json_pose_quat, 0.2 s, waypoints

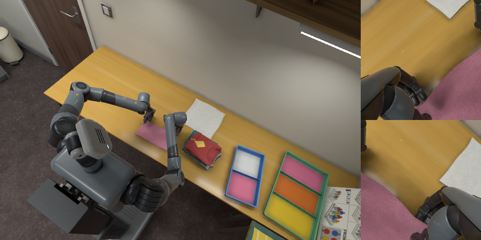R 544 -73 863, -53 -1 -85, 84 10 -53, 21, tips 17 28 123, 25 66 125, 6 66 124, -14 66 121. L 532 130 860, -53 -4 -85, -85 2 53, 24, tips 17 -27 123, 25 -67 124, 6 -67 124, -14 -67 121. Base. Camera -24 -319 2115, 48 18 -86, 52 -85 11
{"right": {"position": [0.544, -0.073, 0.863], "rotation": [0.201, -0.644, -0.714, 0.189], "gripper": 0.021, "thumb": [0.017, 0.028, 0.123], "index": [0.025, 0.066, 0.125], "middle": [0.006, 0.066, 0.124], "ring": [-0.014, 0.066, 0.121]}, "left": {"position": [0.532, 0.130, 0.860], "rotation": [0.209, 0.677, -0.683, -0.179], "gripper": 0.024, "thumb": [0.017, -0.027, 0.123], "index": [0.025, -0.067, 0.124], "middle": [0.006, -0.067, 0.124], "ring": [-0.014, -0.067, 0.121]}, "base": [0.000, 0.000, 0.000]}

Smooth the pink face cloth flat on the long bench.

{"right": {"position": [0.554, -0.073, 0.864], "rotation": [0.196, -0.645, -0.716, 0.182], "gripper": 0.028, "thumb": [0.017, 0.024, 0.123], "index": [0.025, 0.070, 0.125], "middle": [0.006, 0.070, 0.124], "ring": [-0.014, 0.070, 0.121]}, "left": {"position": [0.542, 0.131, 0.862], "rotation": [0.205, 0.678, -0.685, -0.171], "gripper": 0.028, "thumb": [0.017, -0.025, 0.123], "index": [0.025, -0.069, 0.124], "middle": [0.006, -0.069, 0.124], "ring": [-0.014, -0.069, 0.121]}, "base": [0.000, 0.000, 0.001]}
